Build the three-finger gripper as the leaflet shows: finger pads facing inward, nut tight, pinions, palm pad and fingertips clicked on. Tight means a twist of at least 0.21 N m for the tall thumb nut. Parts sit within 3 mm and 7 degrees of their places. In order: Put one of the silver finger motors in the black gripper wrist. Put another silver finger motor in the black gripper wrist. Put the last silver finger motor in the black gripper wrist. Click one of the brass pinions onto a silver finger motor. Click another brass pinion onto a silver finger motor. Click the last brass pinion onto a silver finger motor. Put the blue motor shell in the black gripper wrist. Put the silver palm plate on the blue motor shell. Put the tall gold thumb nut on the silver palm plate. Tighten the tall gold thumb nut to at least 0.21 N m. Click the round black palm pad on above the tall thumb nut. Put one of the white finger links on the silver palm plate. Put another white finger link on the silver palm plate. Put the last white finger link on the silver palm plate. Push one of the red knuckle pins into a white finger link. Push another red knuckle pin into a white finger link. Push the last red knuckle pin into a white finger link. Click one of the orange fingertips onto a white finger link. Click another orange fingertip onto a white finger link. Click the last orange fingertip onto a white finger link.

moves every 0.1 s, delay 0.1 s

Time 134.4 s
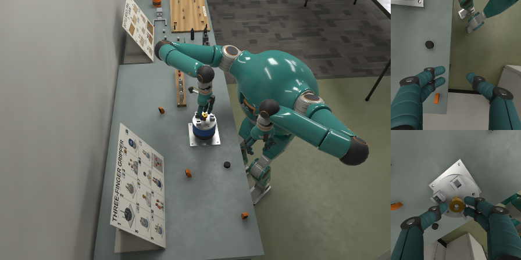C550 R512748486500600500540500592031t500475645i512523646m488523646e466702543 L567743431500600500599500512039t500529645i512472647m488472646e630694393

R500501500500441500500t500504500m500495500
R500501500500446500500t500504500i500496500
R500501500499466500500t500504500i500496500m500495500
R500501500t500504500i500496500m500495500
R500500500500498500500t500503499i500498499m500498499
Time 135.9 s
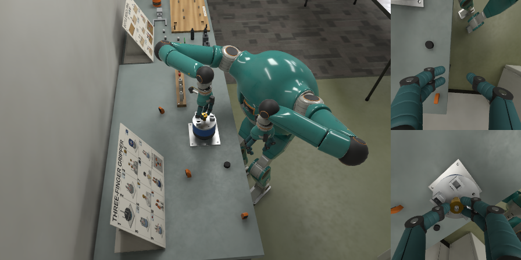C550 R512749486500600500563499578018t500482645i512516646m488517646e466703543 L567743431500600500599500512039t500529645i512472647m488472646e630694393

R501500500500559501500
R501500499500559500500i500487495e503490503
R501500499501559500500
R501500499501559501500
R500500498500559501500e503488504
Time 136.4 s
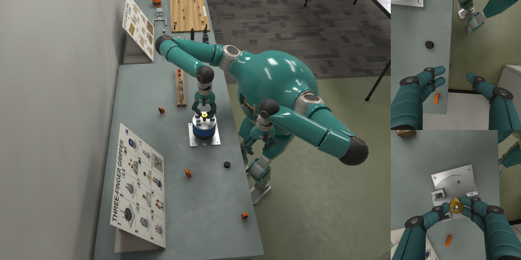C550 R512749486500600500598500479018t500481645i512516646m488517646e468697545 L567743431500600500599500512039t500529645i512472647m488472646e630694393

R500500498500559501500
R500500498500559500500t500518492i500488495m500486495
R499500498500559500500e504490503
R499500499500559501500
R499500499500559501500
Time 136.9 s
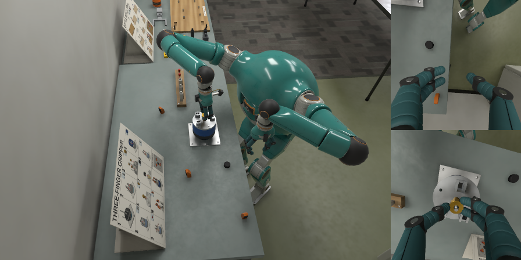C550 R512749486500600500525500403018t500481645i512516646m488516646e470691547 L567743431500600500599500512039t500529645i512472647m488472646e630694393

R499500499500559501500e504490502
R498500499501559501500
R498501499501558501500e505489502
R498500499500559501500
R498500500500559501500
